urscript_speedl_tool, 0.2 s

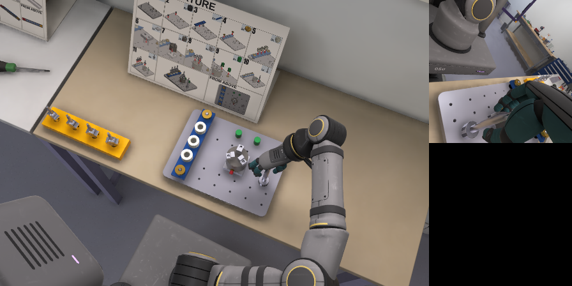R 139 1018 335, 0 100 0, -99 0 -10, 29, tips 13 19 104, 17 60 105, 4 60 105. Base. Camera 1126, 1 93 38, 100 -1 0

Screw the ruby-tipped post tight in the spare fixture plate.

speedl(in_tool([0.000, 0.000, 0.000, 0.00, 0.00, 0.00]), a=5)
rq_move(191)
set_thumb([0.000, 0.008, 0.000])
set_index([0.000, -0.005, 0.002])
set_middle([0.000, -0.009, 0.000])
set_base([0.000, 0.000, 0.00])
